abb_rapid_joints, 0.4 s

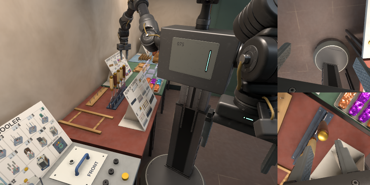R joints 36 147 -126 106 -15 27 170, -177 -656 332, 0 0 -100, -89 45 0, 39. L joints 129 21 -129 85 -71 38 147, 581 252 465, 0 0 -100, 0 -100 0, 110. Torso joints 838. Camera 917 219 747, -74 -48 -47, -56 83 3
T_ROB_R: MoveAbsJ [36.5,146.6,-125.8,105.7,-14.6,27.0,170.0], vmax, fine, tool0;
T_ROB_R: g_MoveTo 38.8;
T_ROB_L: MoveAbsJ [128.8,21.2,-128.6,84.8,-71.3,37.6,147.5], vmax, fine, tool0;
T_ROB_L: g_MoveTo 110.0;
Set_torso [837.8];

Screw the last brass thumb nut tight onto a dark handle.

Stop;
